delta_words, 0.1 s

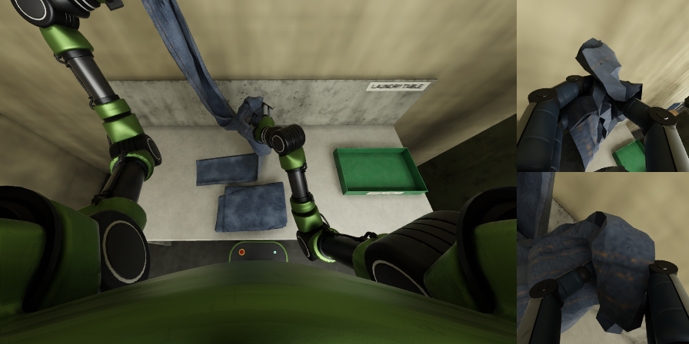R -3 478 508, -19 12 97, 64 -74 21, 0, tips 0 -6 141, 12 11 145, -12 10 145. L -271 156 626, 59 5 81, 73 -46 -50, 0, tips 0 7 142, 12 -10 145, -12 -9 144. Base. Head 0 63. Camera 984, 0 89 45, 100 0 0

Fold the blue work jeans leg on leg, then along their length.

R right 8 up 20 away 4 tipaway 3 tipright 6 open 1t500514493i500484493m500485493 L left 29 down 64 near 5 tipnear 6 ccw 2 tipleft 1t500484492i500514493m500513494 B500500500
